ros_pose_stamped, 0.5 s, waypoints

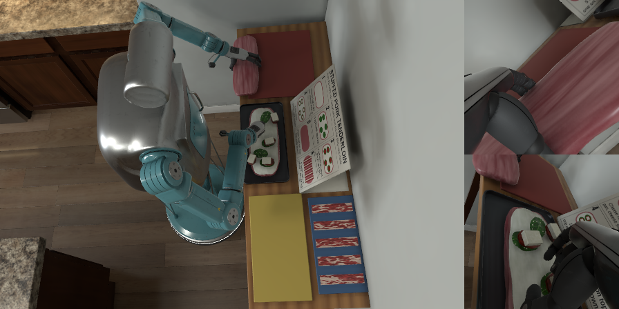R 324 39 914, 0 1 -100, 69 72 0, 27, tips 16 18 107, 16 76 108, 7 44 74. L 332 430 862, 27 -6 -96, -95 16 -28, 96, tips 16 21 118, 22 -111 121, 2 -106 122. Base. Camera 288 -636 2367, -4 39 -92, 99 -11 -9
right_pose: {position: {x: 0.3241, y: 0.0387, z: 0.9144}, orientation: {x: -0.373, y: -0.928, z: -0.003, w: 0.002}}
right_gripper: {position: 0.0267}
right_thumb: {thumb_x: 0.0164, thumb_y: 0.0179, thumb_z: 0.1068}
right_index: {index_x: 0.0163, index_y: 0.0756, index_z: 0.1079}
right_middle: {middle_x: 0.0066, middle_y: 0.0436, middle_z: 0.0739}
left_pose: {position: {x: 0.3323, y: 0.4299, z: 0.8618}, orientation: {x: -0.639, y: 0.757, z: -0.111, w: 0.086}}
left_gripper: {position: 0.0960}
left_thumb: {thumb_x: 0.0163, thumb_y: 0.0208, thumb_z: 0.1177}
left_index: {index_x: 0.0219, index_y: -0.1112, index_z: 0.1207}
left_middle: {middle_x: 0.0022, middle_y: -0.1064, middle_z: 0.1217}
base: {forward: 0.0000, left: 0.0000, turn_left: 0.000}

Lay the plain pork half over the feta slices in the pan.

right_pose: {position: {x: 0.3081, y: -0.0134, z: 0.9141}, orientation: {x: -0.626, y: -0.780, z: 0.000, w: -0.001}}
right_gripper: {position: 0.0269}
right_thumb: {thumb_x: 0.0155, thumb_y: 0.0180, thumb_z: 0.1069}
right_index: {index_x: 0.0162, index_y: 0.0756, index_z: 0.1079}
right_middle: {middle_x: 0.0066, middle_y: 0.0432, middle_z: 0.0735}
left_pose: {position: {x: 0.3321, y: 0.4297, z: 0.8636}, orientation: {x: -0.639, y: 0.757, z: -0.110, w: 0.086}}
left_thumb: {thumb_x: 0.0140, thumb_y: 0.0162, thumb_z: 0.1192}
left_index: {index_x: 0.0221, index_y: -0.1079, index_z: 0.1220}
left_middle: {middle_x: 0.0026, middle_y: -0.0937, middle_z: 0.1223}
base: {forward: -0.0001, left: -0.0002, turn_left: 0.000}
